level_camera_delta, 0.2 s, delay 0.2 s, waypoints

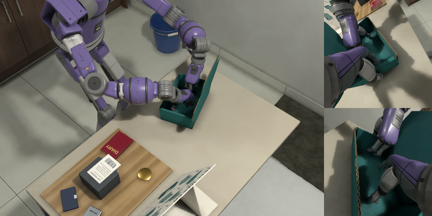R 65 1433 1159, 2 100 0, 85 -1 53, 70, tips 15 -13 122, 16 102 125, 6 43 74, -10 40 66. L 107 1412 1280, 9 96 25, 38 -26 89, 15, tips 15 -33 123, 23 -63 124, 6 -64 124, -10 -43 58. Base. Camera 2246, -2 78 63, 100 3 0

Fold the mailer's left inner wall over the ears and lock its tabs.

R496518501500499502485t501507502i502487503m500501500r500500500 L502505500493500503501t500501500i500500500m500499500r500500501 B500500500
